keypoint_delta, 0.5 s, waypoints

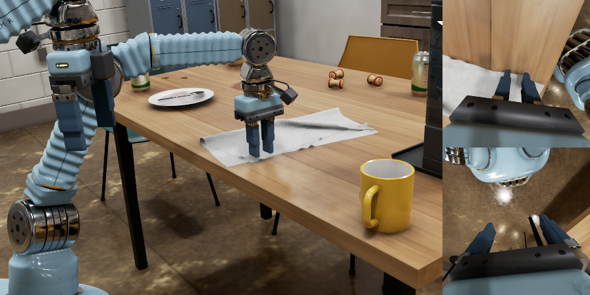R -213 232 743, 0 100 0, 21 0 98, 94. L 53 409 1075, -1 100 0, -86 -1 -51, 25. Camera 439, -3 35 94, 100 8 0

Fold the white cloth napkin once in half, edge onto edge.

R500499500 L499518500502500500502500500
